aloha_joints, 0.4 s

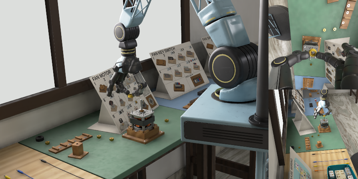R joints 25 26 1 121 -2 33 -8, 555 -217 1012, 0 0 -100, 97 -24 0, 18, tips 0 -23 158, 30 100 173, 0 18 160, -30 100 174. Torso joints 580. Base. Camera -184 1257 1524, 42 -86 -29, -90 -42 -6
[0.434, 0.446, 0.026, 2.120, -0.027, 0.578, -0.148, 0.12, 0.000, -0.023, 0.158, 0.030, 0.100, 0.173, 0.000, 0.018, 0.160, -0.030, 0.100, 0.174, 0.580, 0.000, 0.000, 0.000]

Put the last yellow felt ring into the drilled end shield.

[0.525, 0.467, 0.010, 2.126, -0.012, 0.548, -0.221, 0.02, 0.000, -0.021, 0.157, 0.030, 0.100, 0.173, 0.000, 0.014, 0.158, -0.030, 0.101, 0.173, 0.580, 0.000, 0.000, 0.000]
